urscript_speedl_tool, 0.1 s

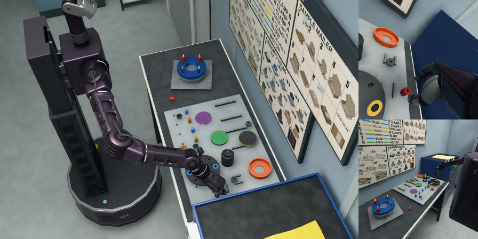R 46 1496 839, 0 100 0, 92 0 -39, 35, tips 12 15 105, 20 63 105, 6 63 105, -9 33 55, -18 33 50. Base. Camera 1577, -5 78 62, 100 7 0

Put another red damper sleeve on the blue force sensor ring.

speedl(in_tool([0.008, 0.000, -0.004, 0.00, 0.00, 0.00]), a=5)
rq_move(142)
set_thumb([0.000, 0.000, 0.000])
set_index([0.000, 0.000, 0.000])
set_middle([0.000, 0.000, 0.000])
set_ring([0.000, 0.000, 0.000])
set_little([0.000, 0.000, 0.000])
set_base([0.000, 0.000, 0.00])
